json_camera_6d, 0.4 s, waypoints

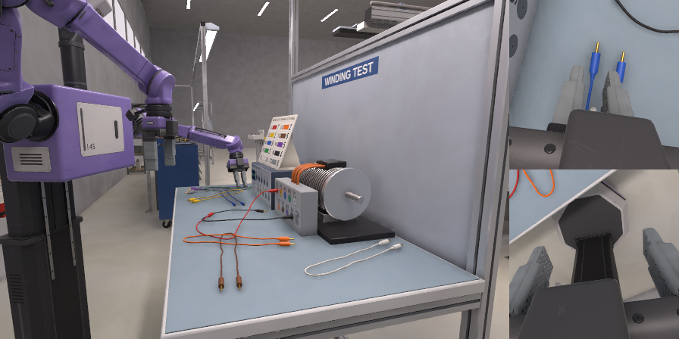R -251 -16 769, 1 99 14, -14 14 -98, 94. L -61 70 1328, 19 92 -35, -93 6 -36, 22. Base. Camera 351, -1 -99 -14
{"right": {"position": [-0.251, -0.016, 0.769], "rotation": [0.990, 0.013, -0.142, -0.143, 0.143, -0.979], "gripper": 0.094}, "left": {"position": [-0.061, 0.070, 1.328], "rotation": [0.308, -0.390, -0.868, -0.932, 0.058, -0.357], "gripper": 0.022}, "base": [0.000, 0.000, 0.000]}

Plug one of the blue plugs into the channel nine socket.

{"right": {"position": [-0.251, -0.016, 0.768], "rotation": [0.990, 0.013, -0.142, -0.143, 0.143, -0.979], "gripper": 0.094}, "left": {"position": [-0.066, 0.094, 1.341], "rotation": [0.258, -0.376, -0.890, -0.954, 0.047, -0.296], "gripper": 0.022}, "base": [0.000, 0.000, 0.000]}
